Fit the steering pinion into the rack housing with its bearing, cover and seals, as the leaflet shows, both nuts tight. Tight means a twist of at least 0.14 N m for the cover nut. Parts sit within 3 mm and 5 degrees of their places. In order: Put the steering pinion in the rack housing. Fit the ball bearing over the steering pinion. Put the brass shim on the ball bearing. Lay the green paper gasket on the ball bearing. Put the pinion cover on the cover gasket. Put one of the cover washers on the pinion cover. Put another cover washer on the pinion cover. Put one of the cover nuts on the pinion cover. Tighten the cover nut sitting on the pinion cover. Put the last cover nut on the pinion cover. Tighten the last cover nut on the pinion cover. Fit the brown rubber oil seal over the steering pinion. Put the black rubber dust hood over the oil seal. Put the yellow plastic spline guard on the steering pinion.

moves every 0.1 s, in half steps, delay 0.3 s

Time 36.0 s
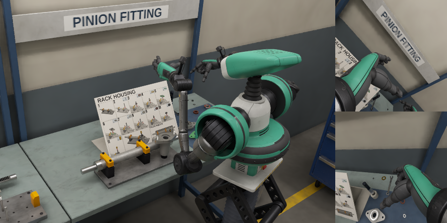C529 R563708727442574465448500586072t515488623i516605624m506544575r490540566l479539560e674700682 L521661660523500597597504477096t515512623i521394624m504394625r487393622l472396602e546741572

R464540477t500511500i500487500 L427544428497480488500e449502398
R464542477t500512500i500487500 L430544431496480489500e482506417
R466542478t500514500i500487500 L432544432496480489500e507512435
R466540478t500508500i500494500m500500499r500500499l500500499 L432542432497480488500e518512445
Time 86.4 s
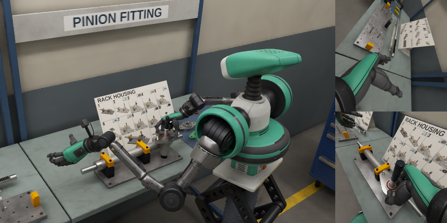C529 R522740618485590458406501535022t514521607i518572609m506545563r490543556l478541551e617719683 L417723564436530571557456569096t515512623i521394624m504394625r487393622l472396602e531742521

R498500499t500500499i501500500
Rt500499500i500501500
Rt500498500i500502500
Rt499497500i499503500
Ri499504500
Rt500496500i499505499m500499504r500498503l500500502
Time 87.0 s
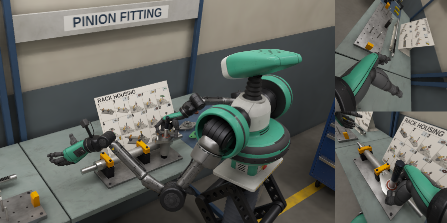C529 R522740618484590458407500536023t514520607i519572609m506545563r490543556l478541551e617719683 L417723564436530571557456570096t515512623i521394624m504394625r487393622l472396602e531742521

Rt501498500i498503499m500498507r500497504l500499503
Rt502499500m500499509r500498507l501498506
Ri499500499
Rm500501504r500499503l500500503
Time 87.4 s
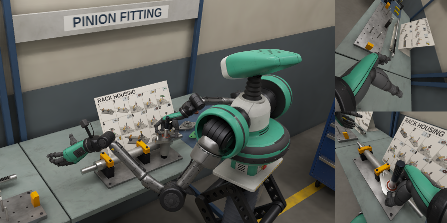C529 R522740618484590459407500536028t514517607i518576609m506544563r490543556l478541551e617719683 L417723564436530571557456570096t515512623i521394624m504394625r487393622l472396602e531742521

Rm500500503r500500502l500500502
Rm500500503r500500502l500500502
R502492501t500499500i500501500m500500503r500500502
R501478503r500500502
R505464513m500501501
